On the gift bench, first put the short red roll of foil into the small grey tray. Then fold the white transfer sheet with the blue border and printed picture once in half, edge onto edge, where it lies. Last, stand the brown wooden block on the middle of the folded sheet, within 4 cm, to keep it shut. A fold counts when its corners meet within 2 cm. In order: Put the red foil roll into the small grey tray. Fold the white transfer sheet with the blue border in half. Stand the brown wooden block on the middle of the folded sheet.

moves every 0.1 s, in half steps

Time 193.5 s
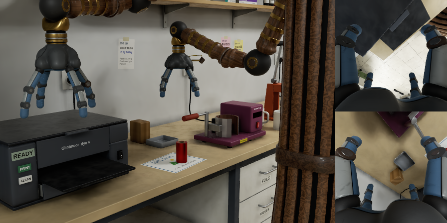C511 R510569729500600500431500428195t500390679i609500679m500609679r391500679e590532668 L419554541500600500569500573195t500610679i610500679m500390679r390500679e471470629

R503498500 L503498500
Ri503500499r497500499
Ri513500494r487500494
Ri523500489r477500489
Ri526500486r470500482
Ri521500486r479500487
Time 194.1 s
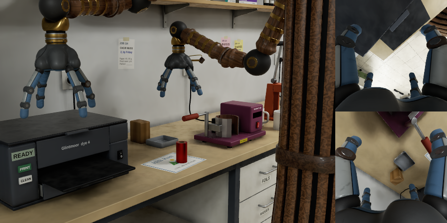C511 R510569729500600500431500427195t500390679i632500669m500609679r368500668e589531668 L419554541500600500569500573195t500610679i610500679m500390679r390500679e471470629

Ri513500490r486500489
Ri505500496
Ri505500496r497500497
Ri504500496 Lt500499500i499500500m500501500r501500500
R504500495500498500500t500506500m500494500 Lt500494500i494500500m500506500r506500500
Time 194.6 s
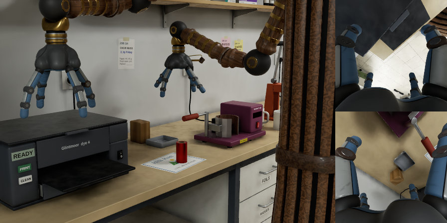C511 R510569729500600500431500427195t500390679i644500659m500609679r354500658e589531668 L419554541500600500569500573195t500610679i610500679m500390679r390500679e471470629

R504502485500492500500t500512500m500489500 Lt500488500i488500500m500512500r512500500
R505504472500486500500t500511500m500489500 Lt500489500i488500500m500512500r512500500
R504506460500480500500t500509500m500489500 Lt500492500i489500500m500511500r511500500
R503510449500476500500t500506500m500489500 Lt500495500i489500500m500511500r511500500
R502512440498472501500t500505500m500489500 Lt500495500i489500500m500511500r511500500
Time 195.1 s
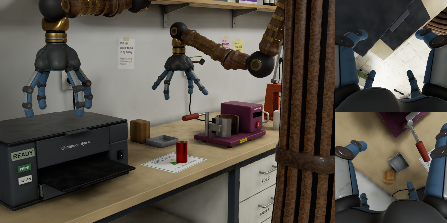C511 R511570720500600500443501418166t500406679i642500661m500592679r354500657e593534665 L419554541500600500569500573167t500595679i592500679m500408679r408500679e471470629

R503512434498470501500t500505500m500489500 Lt500494500i489500500m500511500r511500500
R504514429500470500500t500507500m500489500 Lt500492500i489500500m500511500r511500500
R504516426500470500500t500508500m500489500 Lt500492500i489500500m500511500r511500500
R502514423500470500500t500508500m500489500 Lt500491500i488500500m500511500r512500500
R504512429498470501500t500508500m500489500 Lt500491500i489500500m500511500r511500500
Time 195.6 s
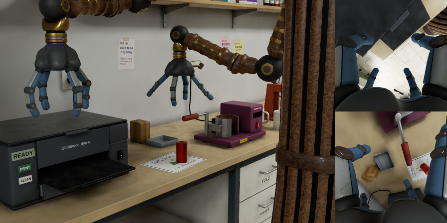C511 R510575700500600501469501405138t500417679i642500661m500575679r354500657e600537657 L419554541500600500569500573137t500583679i574500679m500425679r426500679e471470629

R504510443498470501500t500508500m500488500 Lt500491500i495500500m500505500r505500500
R504510453500470500500t500508500m500488500 Lt500491500i496500500m500504500r504500500
R503508459500470500500t500508500m500488500 Lt500491500
R503508459498470501500t500508500m500488500 Lt500499499i495500499m500505499r505500499
R502508457498470501500t500511500m500487500 Lt500493499i486500498m500515498r514500498
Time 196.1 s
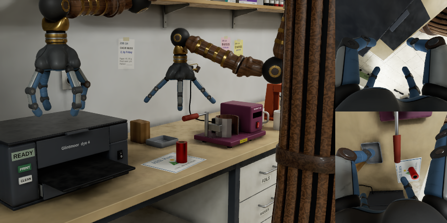C511 R511577686500600500498500400107t500430679i642500661m500557679r354500657e605539653 L419554541500600500569500573117t500570679i566500679m500433679r434500679e471470630

R502508454500470500500t500512500m500489500 Lt500499500i499500500m500501500r501500500
R504508453500470500500t500512500m500494500 Lt500497501i504500501m500496501r496500501
R504508450500470500500t500513500m500496500
R503508449500470500500t500513500 Lt500499500
R504510446500470500500t500505498i503500497m500491497r501500502
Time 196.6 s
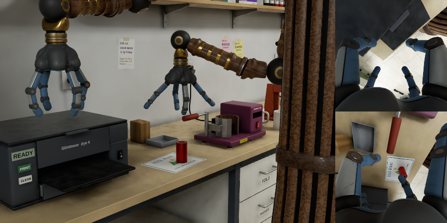C511 R510580673500600501527501404076t500450679i642500661m500546679r354500657e609539650 L419554541500600500569500573113t500567679i566500679m500434679r434500679e471470630

R504512443497470500500t500502500i504500496m500500499r499500500
R504510443498470501500t500502500i505500496m500502500
R502510444500470500500
R502510444500470500500
R502510444498470501500
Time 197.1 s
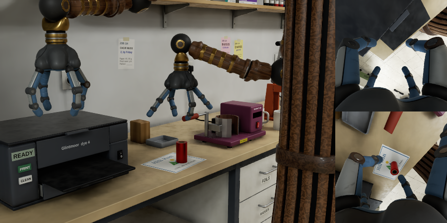C511 R511583659500600501552500414072t500454679i645500658m500545679r354500657e611540647 L419554541500600500569500573113t500566679i566500679m500434679r434500679e471470630

R504510443498470501500
R504510443500470500500
R503510449500470500500
R502510457500470500500
R502522464498478501500
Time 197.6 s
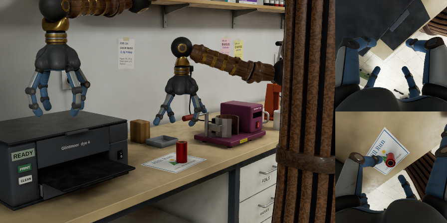C511 R511586643500600501576500435071t500454679i646500657m500546679r354500657e612540645 L419554541500600500569500573113t500566679i566500679m500434679r434500679e471470630

R503538473498490501500
R505542482
R504532492
R503520500
hold
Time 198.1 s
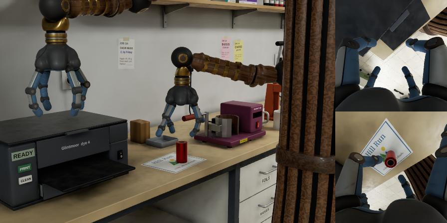C511 R511596639500600500579500439071t500454679i646500657m500546679r354500657e614541644 L419554541500600500569500573113t500566679i566500679m500434679r434500679e471470630

R503500500
hold
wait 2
L504496499
R504498499 L507496500
L507496500
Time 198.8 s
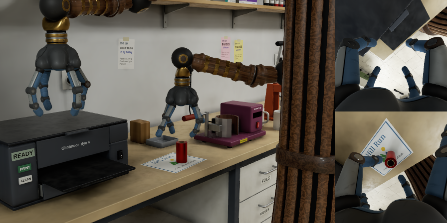C511 R511596639500600500579500439071t500454679i646500657m500546679r354500657e614541644 L420554540500600500569500573113t500566679i566500679m500434679r434500679e471470630

R504498499
hold
R503498500
R503500500
R503512500
R504528502t500503500m500498500
R504544502t500505500m500496500
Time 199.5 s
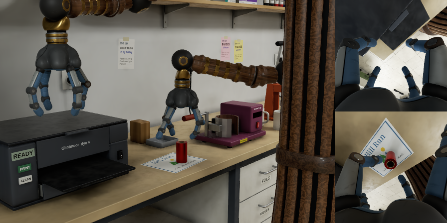C511 R511598639500600500579500439071t500455679i646500657m500546679r354500657e615541644 L420554540500600500569500573113t500566679i566500679m500434679r434500679e471470630

R502552503t500505500m500496500
R504544502t500505500m500496500
R504532502t500505500m500496500
R503516500t500505500m500496500
R503506500t500505500m500496500
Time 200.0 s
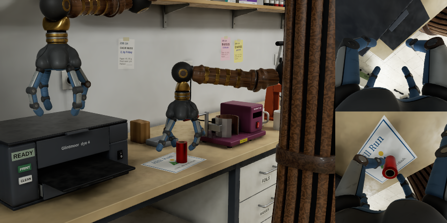C511 R511609639500600500579500439056t500464679i646500657m500539679r354500657e615541644 L420554540500600500569500573113t500566679i566500679m500434679r434500679e471470630

Rt500505500m500496500
R503500500t500505500m500496500
R503500500t500505500m500496500
R503502500t500501500m500496500
Rt500498500m500495500
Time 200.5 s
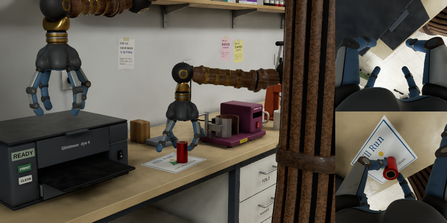C511 R511610639500600500579500439043t500471679i646500657m500533679r354500657e616541644 L420554540500600500569500573113t500566679i566500679m500434679r434500679e471470630

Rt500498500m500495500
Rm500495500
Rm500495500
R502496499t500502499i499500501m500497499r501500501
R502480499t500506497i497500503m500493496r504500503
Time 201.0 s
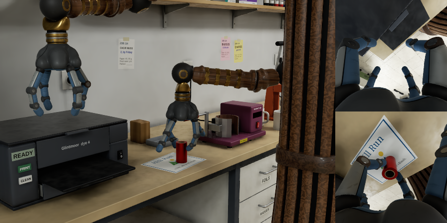C511 R511610639500600500579500439041t500468679i646500657m500529679r354500657e616541644 L420554540500600500569500573113t500566679i566500679m500434679r434500679e471470630

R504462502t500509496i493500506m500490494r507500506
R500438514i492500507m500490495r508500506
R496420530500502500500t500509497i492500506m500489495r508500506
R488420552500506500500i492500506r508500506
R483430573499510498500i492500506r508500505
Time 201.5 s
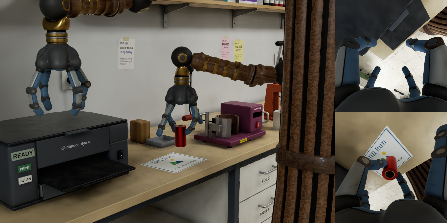C511 R509593646499600500578501437038t500470679i635500666m500528678r365500666e613540645 L420554540500600500569500573113t500566679i566500679m500434679r434500679e471470630

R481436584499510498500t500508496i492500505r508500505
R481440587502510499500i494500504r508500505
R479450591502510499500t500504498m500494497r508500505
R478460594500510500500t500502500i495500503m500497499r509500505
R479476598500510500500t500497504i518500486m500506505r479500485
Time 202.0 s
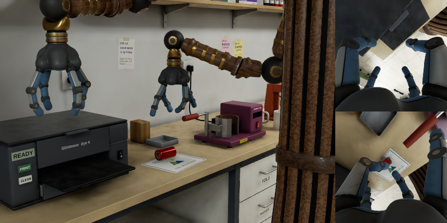C511 R503579670500600500571500430017t500479675i627500672m500516673r378500674e602538653 L420554540500600500569500573113t500566679i566500679m500434679r434500679e471470630

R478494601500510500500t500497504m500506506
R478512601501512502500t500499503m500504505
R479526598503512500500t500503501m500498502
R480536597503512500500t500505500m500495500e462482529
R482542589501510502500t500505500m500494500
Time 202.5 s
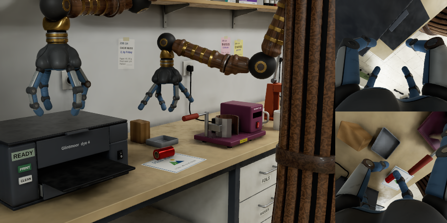C511 R496583698501600499563499423021t500479679i645500658m500520679r354500658e592534662 L420554541500600500569500573113t500566679i566500679m500434679r434500679e471470630

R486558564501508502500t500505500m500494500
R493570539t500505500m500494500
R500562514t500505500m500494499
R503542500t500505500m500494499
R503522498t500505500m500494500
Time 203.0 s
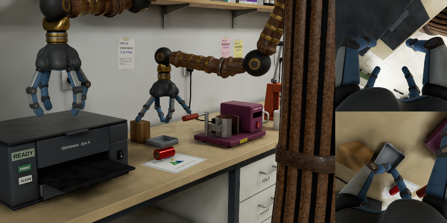C511 R494599708501600499561499420004t500487679i646500658m500511679r354500658e589532665 L420554540500600500569500573113t500566679i566500679m500434679r434500679e471470630

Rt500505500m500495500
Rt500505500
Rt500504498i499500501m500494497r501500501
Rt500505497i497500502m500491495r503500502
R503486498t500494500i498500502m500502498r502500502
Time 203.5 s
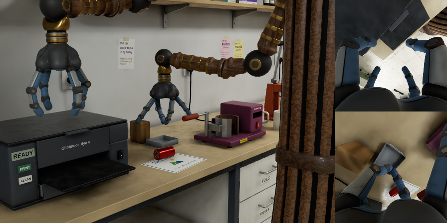C511 R494600708500600500561500420000t500492679i644500659m500507679r355500659e589532665 L420554540500600500569500573113t500566679i566500679m500434679r434500679e471470630

R503470498t500478501i501500499m500520502r500500499
R503452498t500466502i502500498m500531501r498500498
R503438490t500477500i502500498m500534502r499500499
R504434470t500486498m500521499r497500497
R503440449r495500496
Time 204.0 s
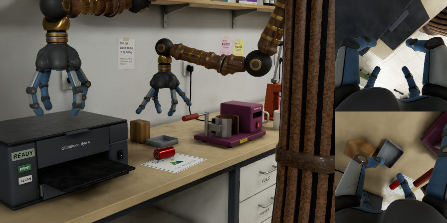C511 R494586705499600500561501420061t500460680i646500658m500541680r358500661e590532664 L420554540500600500569500573113t500566679i566500679m500434679r434500679e471470630

R502454430
R502466420
R502476416499498498500r499500499
R503484414
R502494413
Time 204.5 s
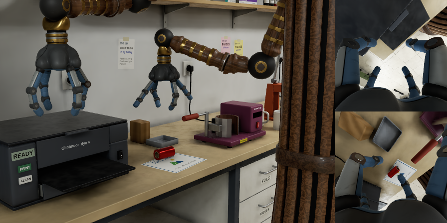C511 R494577683500600500561500421067t500457678i646500657m500544679r354500657e592534658 L420554540500600500569500573113t500566679i566500679m500434679r434500679e471470630

R502502413500498500500
R503512414
R503520417
R502532420
R501542428498498501500
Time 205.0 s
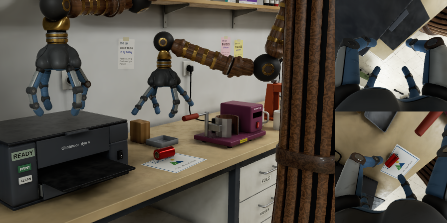C511 R493582660500600501562501421067t500457678i646500657m500544679r354500657e595536652 L420554540500600500569500573113t500566679i566500679m500434679r434500679e471470630

R504558446
R503572466
R503572483
R502562496
R503546500
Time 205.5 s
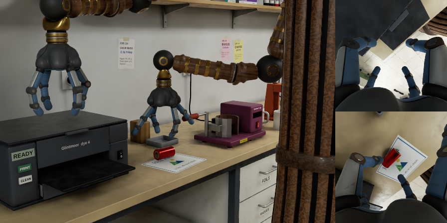C511 R493599651500600500562500422067t500457678i646500657m500544679r354500657e598537649 L420554540500600500569500573113t500566679i566500679m500434679r434500679e471470630

R506530501
R504514499
hold
R503498500
hold
R503500500
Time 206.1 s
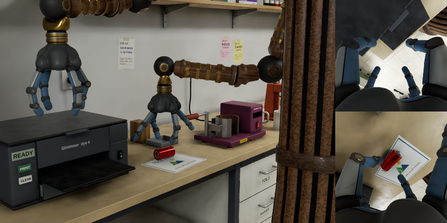C511 R493604651500600500562500422067t500457678i646500657m500544679r354500657e599537649 L420554540500600500569500573113t500566679i566500679m500434679r434500679e471470630

R503514500
R503530500500496500500
R504546502500494500500
R504554502500494500500t500502500m500497500
R503548500t500504500m500495500
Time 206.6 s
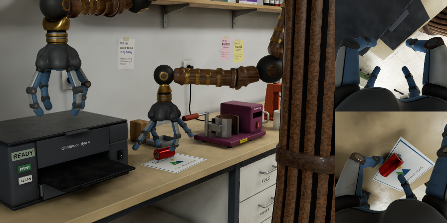C511 R494614651500600500565500424066t500457678i646500657m500543679r354500657e598537649 L420554540500600500569500573113t500566679i566500679m500434679r434500679e471470630

R503534500500498503500
R503516500500498503500t500504500m500495500
R503504500t500504500m500495500
R504500499500500500500t500504500m500495500
R504500499t500504500m500495500
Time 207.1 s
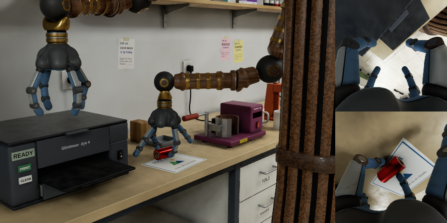C511 R494619651500600500566500425052t500464678i646500657m500535679r354500657e598537649 L420554540500600500569500573113t500566679i566500679m500434679r434500679e471470630

R503500500t500504500m500495500
Rt500504500m500495500
R503500500t500504500m500495500
Rt500499500m500495500
Rt500501500m500498499
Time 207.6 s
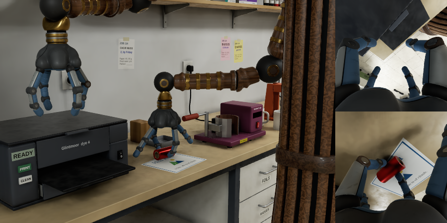C511 R494620652500600500566500425042t500468679i646500657m500529679r354500657e598537649 L420554540500600500569500573113t500566679i566500679m500434679r434500679e471470630

Rt500505498i497500502m500493497r503500502
Rt500509496i493500506m500489494r507500506
Rt500511495i492500506m500486493r508500506
Rt500510496i492500506r508500506
R503490500i492500506r508500506
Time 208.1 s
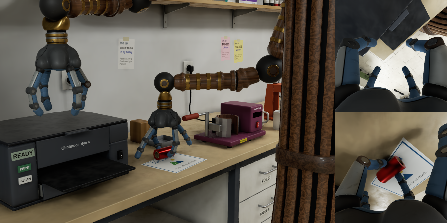C511 R494620651500600500566500425039t500469678i638500664m500528678r363500664e598537649 L420554540500600500569500573113t500566679i566500679m500434679r434500679e471470630

R503478500i492500505r508500505
R503464500i492500505r508500505
R497456502i492500505r508500505
R484454512500502500500i492500504r508500505
R468458525500506500500i492500504r509500505e457488506
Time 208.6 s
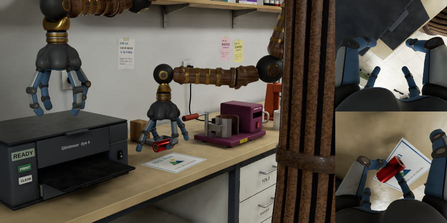C511 R492611653499600500566500425038t500469678i625500672m500528678r375500672e597537650 L420554540500600500569500573113t500566679i566500679m500434679r434500679e471470630

R455472534500510500500i493500504r509500504
R448486537500510500500
R451492549500510500500i496500503r504500502
R462492557500512500500i496500502m500487494
R478492562501514502500
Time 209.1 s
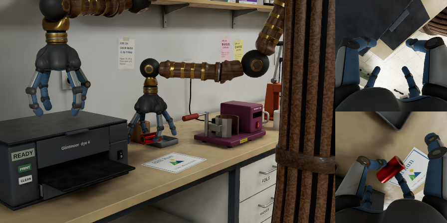C511 R480607663500600500559500419038t500469678i618500676m500528678r384500676e583531654 L420554540500600500569500573113t500566679i566500679m500434679r434500679e471470630

R496492567501516502500
R511492568500516500500
R519492568500516500500
R524492569501518502500
R529494565501516502500
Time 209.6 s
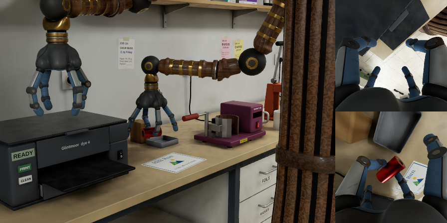C511 R480606682500600500546500411038t500469678i615500677m500528678r384500677e583530659 L420554541500600500569500573113t500566679i566500679m500434679r434500679e471470630

R532494563500514500500
R532494563500514500500
R531494561502516499500
R529496558502514499500
R521506544500510500500
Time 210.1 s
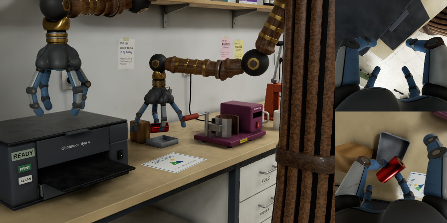C511 R488604701500600500531500405038t500469678i615500677m500528678r384500677e586531663 L420554540500600500569500573113t500566679i566500679m500434679r434500679e471470630

R515516528500506500500
R509518513
R505516504
hold
R503500498501500502500
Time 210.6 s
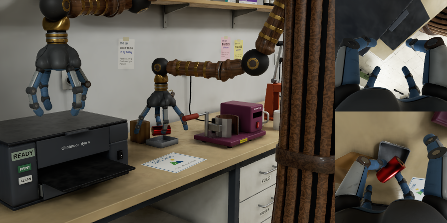C511 R490609705500600500528500404038t500469678i615500677m500528678r384500677e587531664 L420554540500600500569500573113t500566679i566500679m500434679r434500679e471470630

hold
R503498500
hold
R503498500
R503508500
